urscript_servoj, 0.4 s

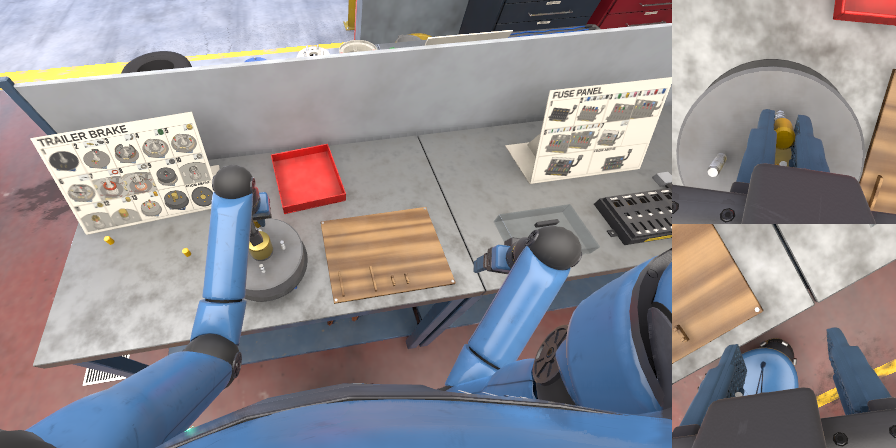R joints 43 -6 130 7 -109 -21, 344 -431 167, 26 -9 -96, -34 -94 0, 69. L joints -13 18 98 -3 -101 12, 578 113 160, 26 0 -97, -1 -100 0, 17. Torso joints 808. Base. Camera 99 -11 850, 53 -9 -84, -17 -99 0
servoj([0.7585, -0.1062, 2.2620, 0.1198, -1.8960, -0.3621]) # right
rq_move(68) # right
servoj([-0.2284, 0.3226, 1.7053, -0.0582, -1.7713, 0.2018]) # left
rq_move(209) # left
set_torso([0.808])
set_base([0.000, 0.000, 0.0000])

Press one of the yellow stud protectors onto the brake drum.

servoj([-0.2265, 0.3151, 1.6977, -0.0575, -1.7563, 0.2007]) # left
rq_move(239) # left
set_base([0.000, 0.000, -0.0002])
